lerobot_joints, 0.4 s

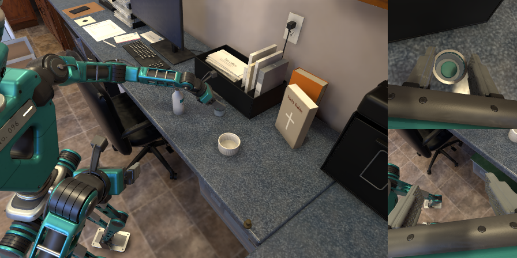R joints 51 32 -33 122 -83 88 -24, 351 -28 304, -9 75 -65, 99 14 3, 94. L joints 23 56 -22 73 -141 43 27, 569 554 62, 68 25 -69, 35 -94 0, 50. Torso joints 185. Camera 611 -366 837, -12 68 -72, 99 17 -1
{"right_j1.pos": 51.4, "right_j2.pos": 32.2, "right_j3.pos": -32.8, "right_j4.pos": 121.9, "right_j5.pos": -83.4, "right_j6.pos": 87.9, "right_j7.pos": -23.7, "right_grip.pos": 100, "left_j1.pos": 23.3, "left_j2.pos": 55.7, "left_j3.pos": -21.8, "left_j4.pos": 73.1, "left_j5.pos": -140.7, "left_j6.pos": 42.9, "left_j7.pos": 26.9, "left_grip.pos": 53, "t1.pos": 185.0}

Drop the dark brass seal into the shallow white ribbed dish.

{"right_j1.pos": 51.4, "right_j2.pos": 32.2, "right_j3.pos": -32.8, "right_j4.pos": 121.8, "right_j5.pos": -83.4, "right_j6.pos": 87.9, "right_j7.pos": -23.8, "right_grip.pos": 100, "left_j1.pos": 24.9, "left_j2.pos": 54.8, "left_j3.pos": -21.8, "left_j4.pos": 80.1, "left_j5.pos": -145.3, "left_j6.pos": 50.2, "left_j7.pos": 32.5, "left_grip.pos": 53, "t1.pos": 184.9}
